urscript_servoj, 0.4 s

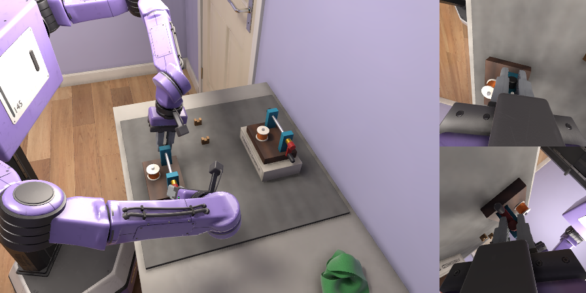R joints 87 32 69 57 11 -114 136, 509 -142 79, -57 62 -54, -81 -31 50, 17. L joints 98 21 73 94 80 91 -27, 449 13 82, -16 -6 -98, 92 36 -17, 17. Torso joints 758. Base. Camera 635 -656 790, -3 69 -72, 100 8 3
servoj([1.5108, 0.5514, 1.1968, 1.0021, 0.1951, -1.9863, 2.3761]) # right
rq_move(208) # right
servoj([1.7118, 0.3676, 1.2827, 1.6400, 1.4010, 1.5836, -0.4672]) # left
rq_move(209) # left
set_torso([0.758])
set_base([0.000, 0.000, 0.0000])

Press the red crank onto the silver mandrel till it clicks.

servoj([1.5096, 0.5516, 1.1952, 0.9915, 0.2049, -1.9965, 2.3756]) # right
rq_move(228) # right
servoj([1.7117, 0.3672, 1.2829, 1.6397, 1.4011, 1.5828, -0.4679]) # left
rq_move(230) # left
set_base([0.000, 0.000, -0.0001])
